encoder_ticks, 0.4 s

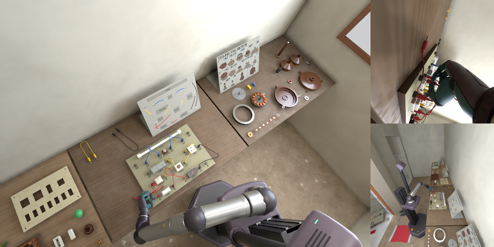R joints -85 81 5 53 -68 89 63, 278 506 56, 45 -77 -44, 86 51 0, 0, tips 18 36 106, 19 56 108, 7 45 63, -10 43 56, -22 42 51. Torso joints 730. Base. Camera 162 458 1323, 35 -21 -91, -32 -94 9
1081,2967,2103,2646,1272,3065,2768,0,18,36,106,19,56,108,7,45,63,-10,43,56,-22,42,51,730,0,0,2048

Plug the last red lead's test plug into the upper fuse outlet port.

1081,2970,2102,2646,1272,3064,2770,0,21,54,95,23,38,95,7,45,63,-10,43,56,-21,42,51,730,0,0,2048
